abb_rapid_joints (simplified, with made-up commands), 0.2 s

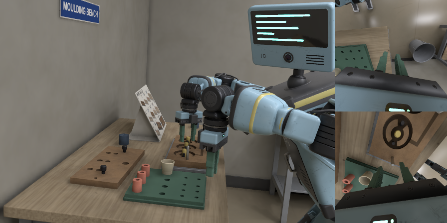R joints 128 31 -98 98 -80 87 -59, 510 -126 114, 0 1 -100, -82 -57 0, 46. L joints 149 74 -110 112 -77 98 17, 428 402 171, 0 0 -100, 35 94 0, 21. Torso joints 407. Base. Camera 489 1351 519, 8 -98 -19, -99 -9 6
T_ROB_R: MoveAbsJ [128.3,30.6,-97.7,97.7,-79.9,86.8,-58.9], v10, fine, tool0;
T_ROB_R: g_MoveTo 45.6;
T_ROB_L: MoveAbsJ [149.4,73.9,-109.7,112.1,-77.3,97.7,17.0], v10, fine, tool0;
T_ROB_L: g_MoveTo 21.5;
Set_torso [407.4];
Set_base [0.0,0.0,0.0];

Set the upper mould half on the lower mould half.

T_ROB_R: MoveAbsJ [128.4,30.1,-98.1,96.4,-79.8,86.6,-50.3], v30, fine, tool0;
T_ROB_L: MoveAbsJ [150.7,73.7,-111.5,112.0,-77.2,97.1,38.5], v40, fine, tool0;
Set_base [0.0,-0.2,0.0];
